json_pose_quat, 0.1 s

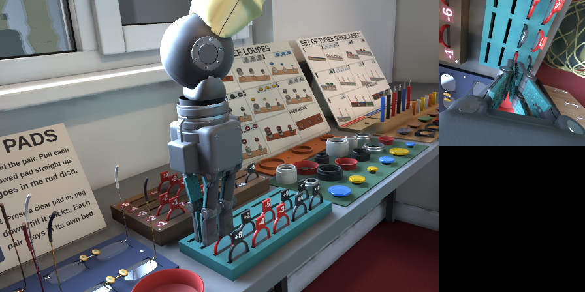R 517 121 36, 0 0 -100, -99 10 0, 3. Camera 198 463 294, 63 -72 -30, -77 -64 -8
{"arm": {"position": [0.517, 0.121, 0.036], "rotation": [0.001, 0.670, -0.742, -0.001], "gripper": 0.003}}

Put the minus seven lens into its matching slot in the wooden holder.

{"arm": {"position": [0.517, 0.121, 0.041], "rotation": [0.000, 0.670, -0.742, 0.000], "gripper": 0.000}}
